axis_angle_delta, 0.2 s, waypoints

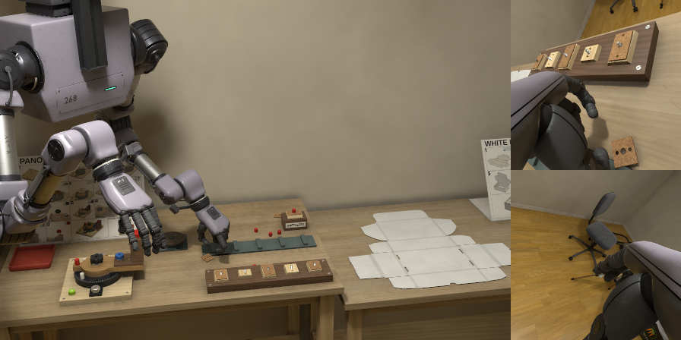R 488 -203 1242, 0 0 -100, 100 0 0, 96, tips 15 -12 123, 26 105 124, 5 106 125, -16 106 122, -40 102 103. L 184 302 882, -12 9 -99, -99 -10 11, 23, tips 16 -20 109, 23 -72 109, 5 -44 74, -11 -40 66, -27 -38 59. Base. Camera 1451 -933 1879, -61 69 -38, 76 65 -2

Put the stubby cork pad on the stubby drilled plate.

right position: 0.0 0.0 0.0
left position: -1.6 -0.3 -1.1; rotation: 0.04 0.12 -0.99 5.7; thumb: 0.0 0.0 0.0; index: 0.0 0.0 0.0; middle: 0.0 0.0 0.0; ring: 0.0 0.0 0.0; little: 0.0 0.0 0.0
base: 0.0 0.0 0.0
